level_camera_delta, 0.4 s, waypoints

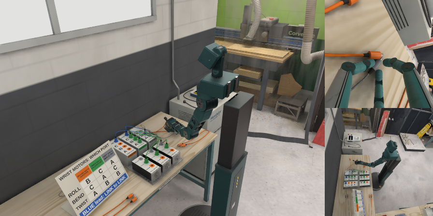R 95 1225 1829, 48 67 57, 88 -33 -35, 22, tips 0 -20 152, 17 10 152, -16 10 152. Base. Camera 1252, -1 48 88, 100 2 0

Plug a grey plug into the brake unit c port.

R500502500501501499501t500500500i499500500m500500500 B500500500
